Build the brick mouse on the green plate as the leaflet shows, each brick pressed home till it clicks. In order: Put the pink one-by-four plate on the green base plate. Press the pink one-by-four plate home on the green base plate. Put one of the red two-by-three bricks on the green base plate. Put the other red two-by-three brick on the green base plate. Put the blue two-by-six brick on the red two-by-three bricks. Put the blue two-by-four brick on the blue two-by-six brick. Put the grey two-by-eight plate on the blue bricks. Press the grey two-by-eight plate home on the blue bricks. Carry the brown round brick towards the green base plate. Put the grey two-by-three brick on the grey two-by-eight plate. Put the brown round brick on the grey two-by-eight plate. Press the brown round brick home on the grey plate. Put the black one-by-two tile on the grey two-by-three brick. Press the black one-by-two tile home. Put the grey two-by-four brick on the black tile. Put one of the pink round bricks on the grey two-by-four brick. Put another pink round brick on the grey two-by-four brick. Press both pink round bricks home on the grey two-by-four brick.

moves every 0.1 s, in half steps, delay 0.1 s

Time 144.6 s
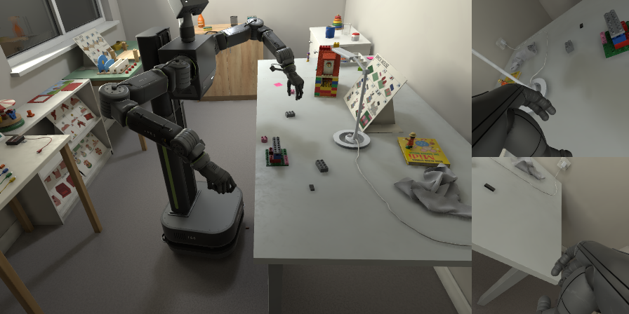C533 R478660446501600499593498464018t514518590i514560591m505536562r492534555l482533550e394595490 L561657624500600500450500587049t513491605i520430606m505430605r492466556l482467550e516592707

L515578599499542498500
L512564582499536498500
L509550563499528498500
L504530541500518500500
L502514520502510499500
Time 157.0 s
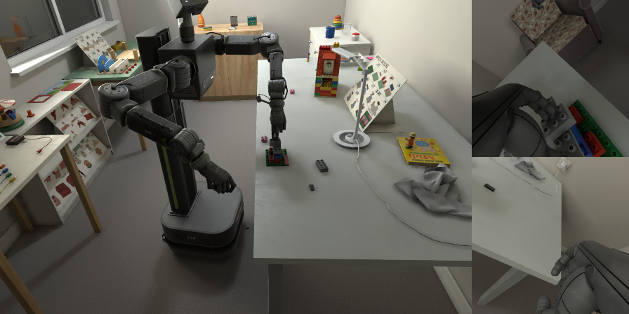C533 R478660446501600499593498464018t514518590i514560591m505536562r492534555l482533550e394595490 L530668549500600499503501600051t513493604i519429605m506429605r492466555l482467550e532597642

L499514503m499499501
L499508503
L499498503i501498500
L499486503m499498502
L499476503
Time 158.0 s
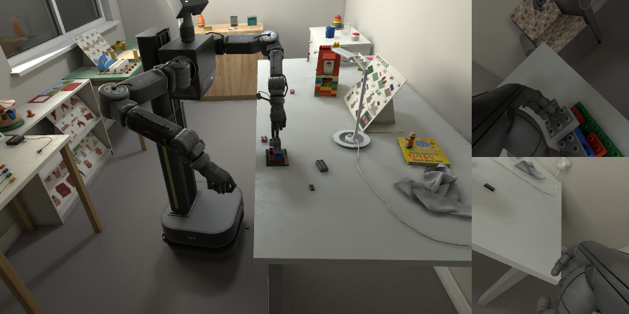C533 R478660446501600499593498464018t514518590i514560591m505536562r492534555l482533550e394595490 L530665549500600501503499600052t513493604i520429605m505428606r492466555l482467550e532595642

R480500513507498505500 L499490503
R459500525516494512500 L499482507500498500500
R438502536526492518500 L503480530498486501500
R425502543530490522500 L507484560500472500500e504458546
R414504551535488527500 L517486595500456500500e505452577
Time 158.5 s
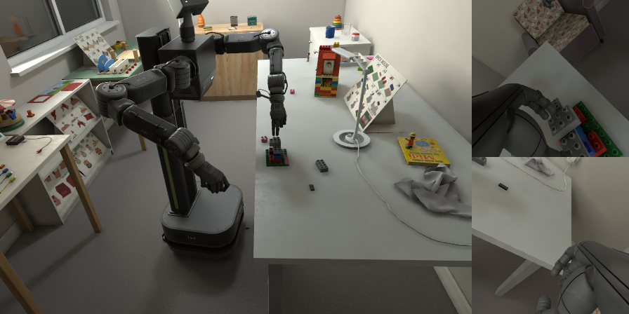C533 R471661450494599509594509467018t514518590i514560591m505536562r492534555l482533550e392595491 L531662552500600500498500600052t513493604i520429605m506428605r492466555l482467550e533593644

R405506556539486529500 L521486618500446500500e504464600
R398508560541486530500 L522484634498438501500e499484621
R395510562544484531500 L522486638500436500500
R393510562545484533500 L526484641500434500500
R395508559545486533500e504464503 L529482641500432500500
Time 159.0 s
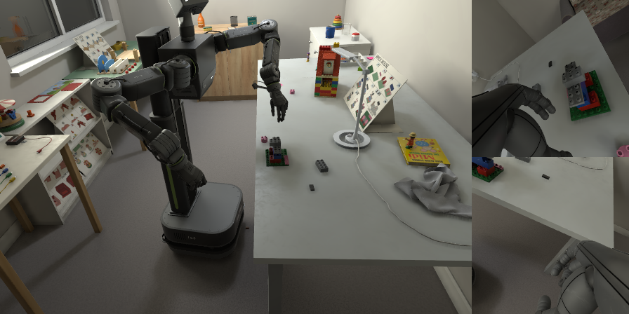C533 R449662463471589535592537484018t514518590i514560591m505536562r492534555l482533550e387592495 L535659578500600499457500590052t513493604i520429605m506428605r492466555l482467550e533587667

R402508555541486530500e516448496 L527482642501432502500e463500617
R412508552536488528500e525446491 L525482643503432501500e456496612
R424506545531490524500e526456488 L523482644503434501500e451496606
R439506538527492520500e526466488 L522482642503434501500e444500603
R460504524518494513500e519480490 L523484635503438501500e441502593
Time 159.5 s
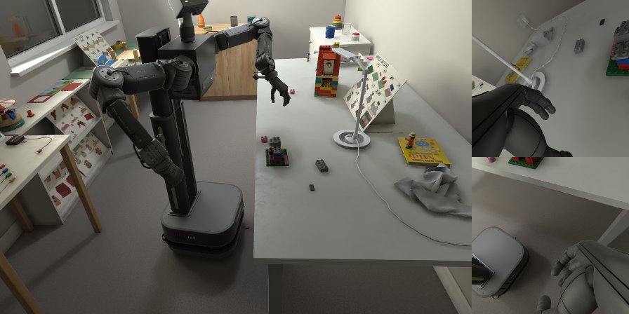C533 R429664475450568554582556505018t514518590i514560591m505536562r492534555l482533550e389583495 L541655609500600499418501557052t513493604i520429605m506428605r492466555l482467550e524588694

R480502513508496507500 L521486623503442501500e443506579
L517488602503452501500e451504561
L511492580502464499500
R498498501 L506496549502478499500
hold
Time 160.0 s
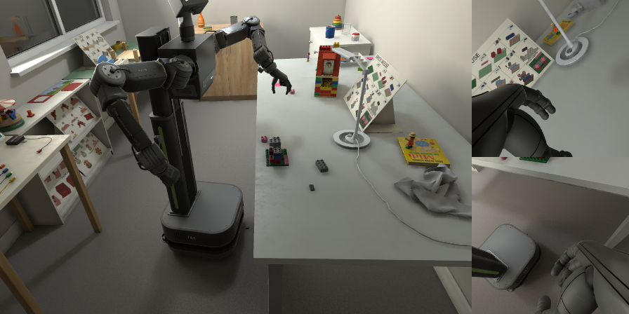C533 R425664477446563556580559510018t514518590i514560591m505536562r492534555l482533550e391580494 L546652633500600498402501522052t513493604i520429605m506428605r492466555l482467550e511589712

L500500509503496501500
hold
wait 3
R499500503
hold
hold
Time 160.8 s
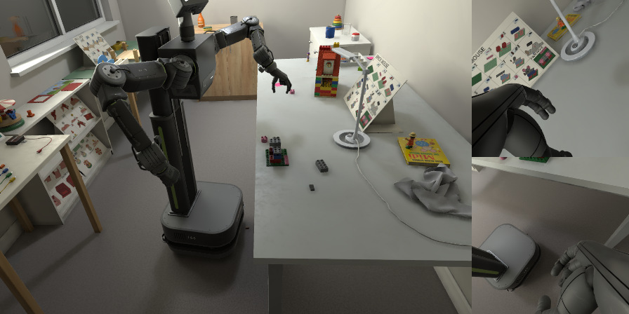C533 R425664477446563556580559510018t514518590i514560591m505536562r492534555l482533550e391580494 L546653634500600500402500520052t513493604i520429605m506428605r492466555l482467550e511589712

hold
R520496507496500497500e508492498
R543492513494500494500e513484495
R562490519491500491500e515484494
R573488522490500490500
R582486526489498488500
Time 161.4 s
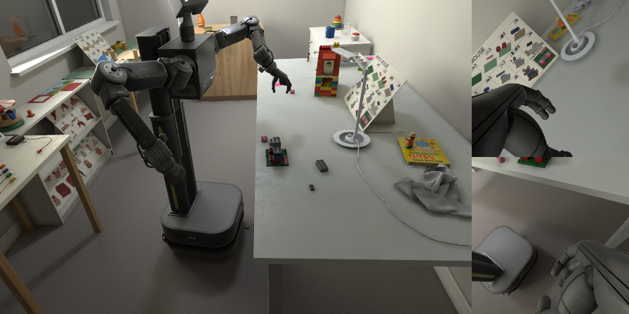C533 R433663479448567554582557508018t514518590i514560591m505536562r492534555l482533550e394578493 L546653634500600500402500520052t513493604i520429605m506428605r492466555l482467550e511589712

R589484529488498486500 L498498501
R596482535487498484500
R600482542486500483500
R604480549484500483500
R605478555483500482500
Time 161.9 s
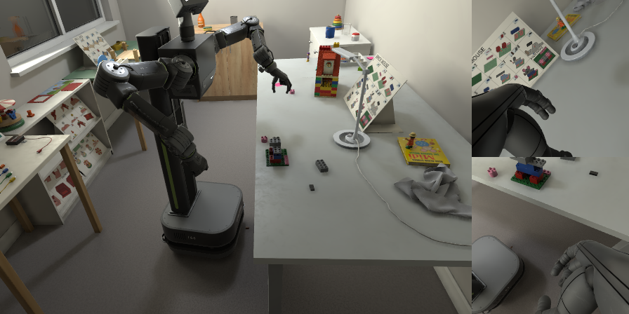C533 R452660485454575547587550505018t514518590i514560591m505536562r492534555l482533550e396578491 L546652634500600500402500520052t513493604i520429605m506428605r492466555l482467550e511589712

R607478563482498480500
R608480569482500480500
R604486575482498480500
R603490581482498480500
R598494585481498478500
